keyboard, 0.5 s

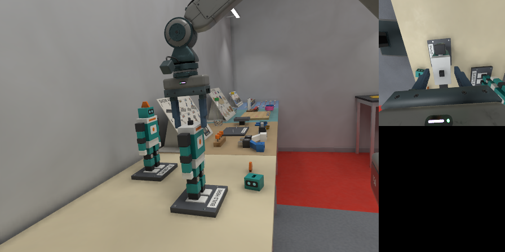R -6 101 623, 1 100 1, -94 1 35, 62. Base. Camera 321, -2 17 99, 100 9 0

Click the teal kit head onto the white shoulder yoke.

> d63 r22 w18 e3 z10
